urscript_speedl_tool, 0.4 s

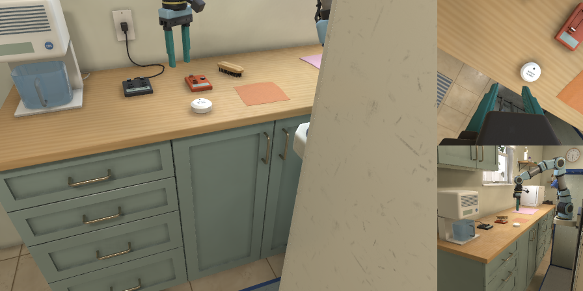R -112 295 841, 0 100 0, 70 0 71, 41. Camera 1375, -1 57 82, 100 1 0

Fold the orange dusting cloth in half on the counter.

speedl(in_tool([0.018, 0.236, 0.050, 0.00, 0.01, 0.53]), a=5)
rq_move(124)
